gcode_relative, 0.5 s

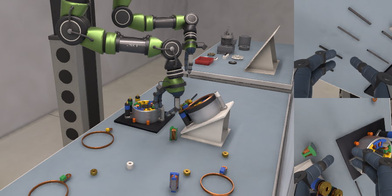R 311 -162 909, -34 13 -93, -81 47 36, 33, tips 0 -26 145, 12 25 146, -12 24 146. L 362 259 951, 0 0 -100, 22 -98 0, 26, tips 0 22 146, 12 -21 147, -12 -21 147. Base. Camera 488 -1136 1365, -22 90 -38, 97 24 0

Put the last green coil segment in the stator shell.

T1 G91 G1 X35.7 Y-24.7 Z-14.1 A2.0 B-1.8 C10.2 S33.4
T2 G91 G1 X0.4 Y0.0 Z-0.2 A0.0 B0.0 C0.0 S25.7
